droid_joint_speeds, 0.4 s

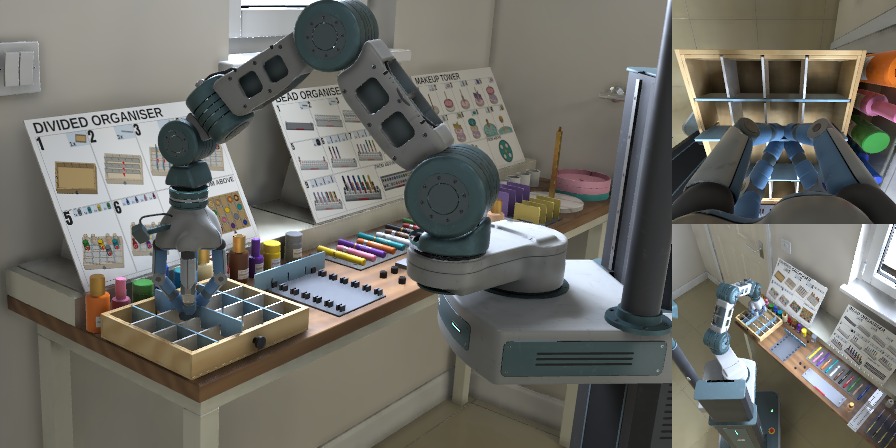R joints -33 61 35 99 1 47 63, 560 -99 60, -1 0 -100, -1 -100 0, 6, tips 0 -13 157, 12 0 158, 0 12 157, -12 0 157. Torso joints 590. Base. Camera 512 1222 589, -13 -95 -29, -99 12 5

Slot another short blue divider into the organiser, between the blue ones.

[0.01, 0.00, 0.09, 0.02, 0.00, -0.11, 0.00, 1.00, 0.000, 0.000, 0.000, -0.004, 0.000, -0.001, 0.003, -0.004, -0.002, 0.002, 0.000, -0.002, 0.000, 0.000, 0.000, 0.000]
